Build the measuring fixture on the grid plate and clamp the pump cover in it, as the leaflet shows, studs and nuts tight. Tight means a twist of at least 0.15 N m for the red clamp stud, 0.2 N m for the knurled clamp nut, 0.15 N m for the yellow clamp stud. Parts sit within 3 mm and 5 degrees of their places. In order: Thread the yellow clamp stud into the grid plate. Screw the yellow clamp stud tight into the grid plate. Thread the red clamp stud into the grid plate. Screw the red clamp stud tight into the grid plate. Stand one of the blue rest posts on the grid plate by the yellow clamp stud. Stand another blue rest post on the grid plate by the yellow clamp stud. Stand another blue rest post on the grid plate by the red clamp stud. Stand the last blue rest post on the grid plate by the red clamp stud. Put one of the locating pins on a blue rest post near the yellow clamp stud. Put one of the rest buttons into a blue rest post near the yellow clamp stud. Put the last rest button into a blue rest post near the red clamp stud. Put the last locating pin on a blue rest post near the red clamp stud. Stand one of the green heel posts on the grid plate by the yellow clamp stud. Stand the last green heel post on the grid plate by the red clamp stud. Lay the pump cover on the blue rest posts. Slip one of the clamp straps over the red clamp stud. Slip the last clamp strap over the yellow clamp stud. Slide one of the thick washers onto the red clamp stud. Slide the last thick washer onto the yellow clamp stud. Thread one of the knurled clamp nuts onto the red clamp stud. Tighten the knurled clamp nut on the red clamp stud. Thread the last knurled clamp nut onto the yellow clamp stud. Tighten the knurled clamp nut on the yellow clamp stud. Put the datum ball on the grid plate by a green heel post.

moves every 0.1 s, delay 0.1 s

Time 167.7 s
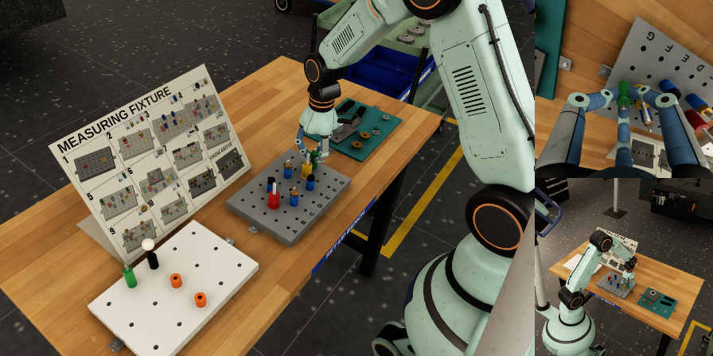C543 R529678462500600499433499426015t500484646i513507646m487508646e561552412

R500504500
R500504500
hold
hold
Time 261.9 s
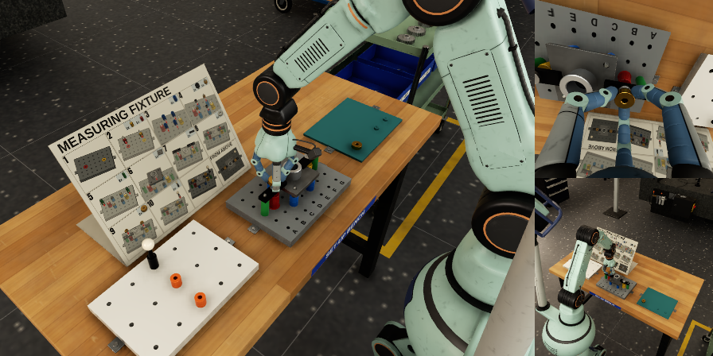C543 R502669428500600500410500457022t500482646i518510646m484510646e555546394

R499501500500559500500
R499501500500557501500
R499501500500557500500
R499501500500559500500
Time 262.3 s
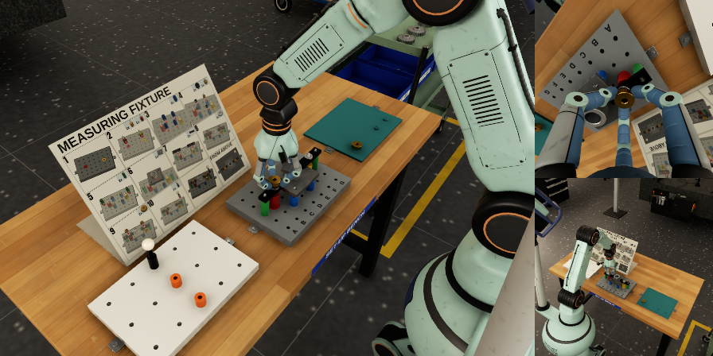C543 R502669428500600500413500550022t500482646i518510646m484510646e555546394

R499501501500559500500
R499501501500558501500
R499501501501558501500
R499501501501559500500
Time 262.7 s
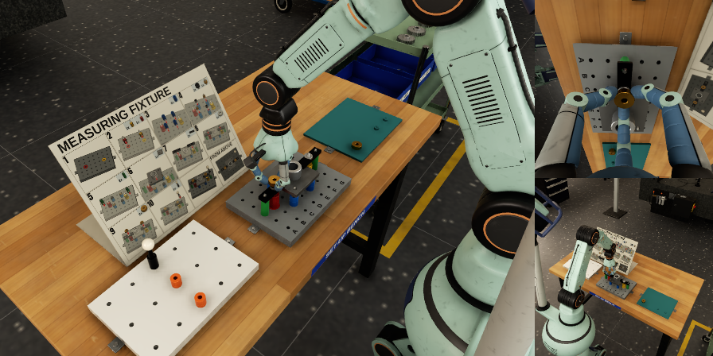C543 R502669428500600500471500596022t500481646i518510646m484509646e555546394

R499501501500559500500
R499501501500559501500
R499500501500558501500
R499499501500557500500
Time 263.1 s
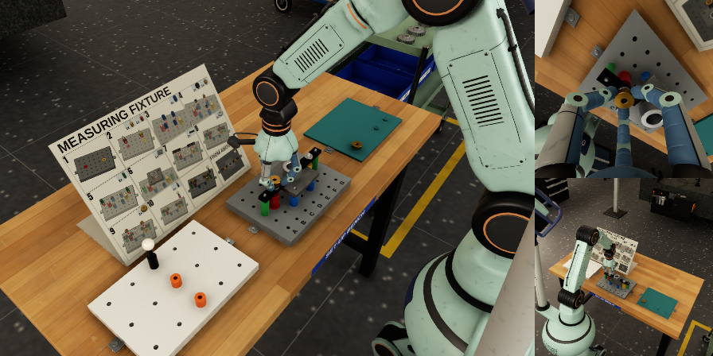C543 R502669428500600500556500583022t500481646i517510646m483509646e555546394

R499498501500557500500
R500497501500557500500
R500498501500558500500
R500498501501555500500
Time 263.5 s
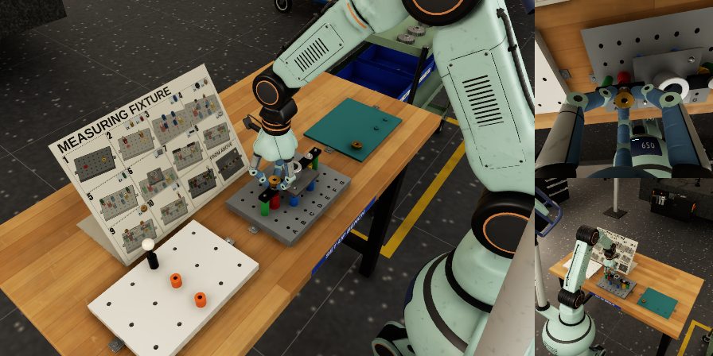C543 R502669428500600500599500512022t500481646i517510646m483509646e555546394

R500498501501534500500
hold
hold
R500498500500500500500
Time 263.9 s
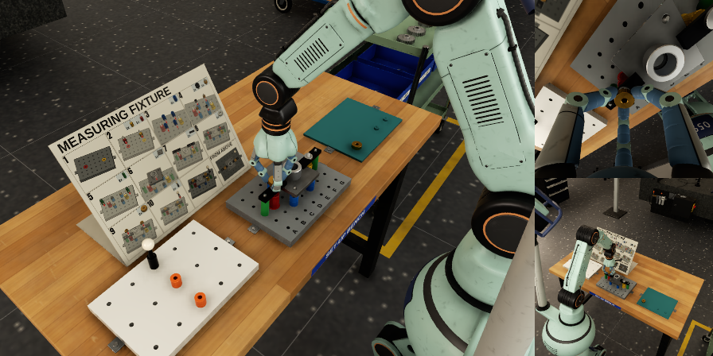C543 R502669428500600500592500460022t500482646i517510646m483509647e555546394

hold
R500500500
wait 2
Rt500513494i486491493m516489491
Rt500511495i488492494m514491493
R501499501500494500500t500505498i495497498m506496497
R501498501500485500500t500499500i500501500m499500500
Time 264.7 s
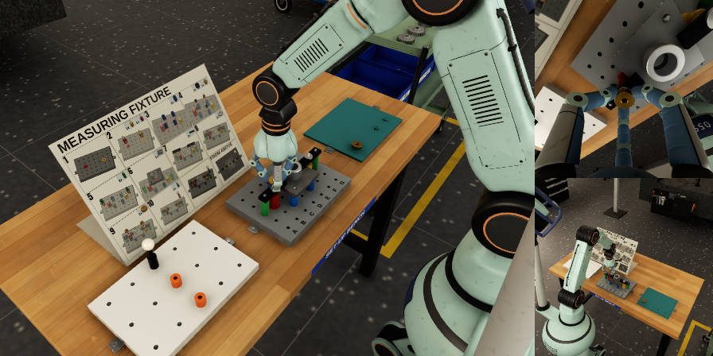C543 R502669428500600500592500460022t500482646i517510646m483509647e555546394

R500498501500469500500t500497500i502501500m498502500
R500499500500452500500t500496500i505502500m497503500
R500500500500442500500t500496500
R501500500500440500500i502501500
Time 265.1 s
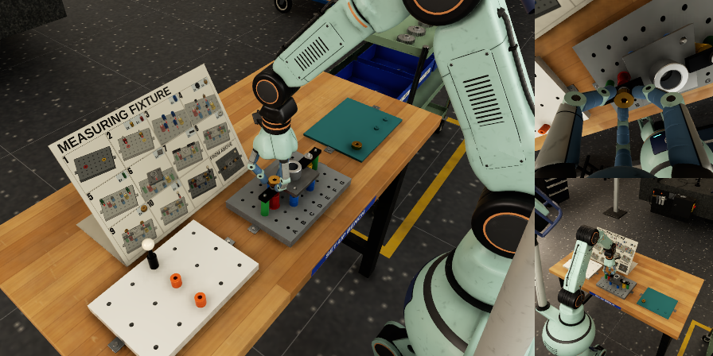C543 R502668428500600500599500515030t500478647i520512646m479511647e555546394

R501500500500441500500t500498500m499501500
R500501500500441500500i501500500
R500501500500441500500t500499500
R500500500500440500500
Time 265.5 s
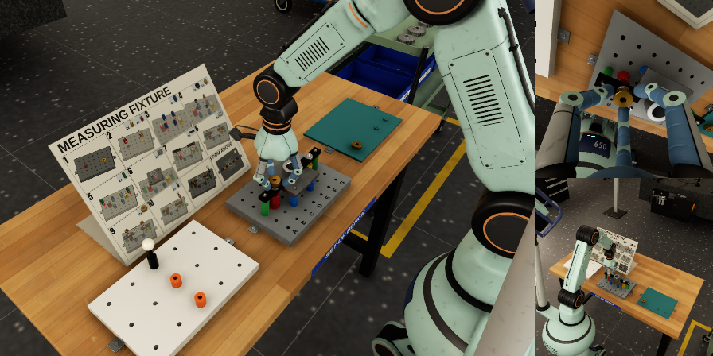C543 R502669428500600500550500587034t500475647i522513646m478512647e555546394

R501500499500440500500
R500501499500440500500
R500501500500440500500
R500500500500441499500
